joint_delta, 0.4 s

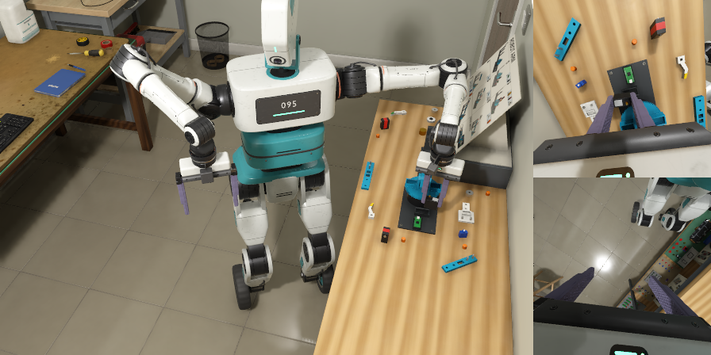R joints -19 139 25 112 -47 72 -145, 391 -283 1063, 0 0 -100, 0 100 0, 128. L joints 114 77 -116 110 -86 86 -4, 399 399 930, 0 1 -100, -59 -81 -1, 39. Torso joints 355. Base. Camera 1469 -300 2110, -73 12 -67, 20 98 -4

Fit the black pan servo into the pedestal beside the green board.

R501500500500500500500500 L476514494544482474604490 B500500500
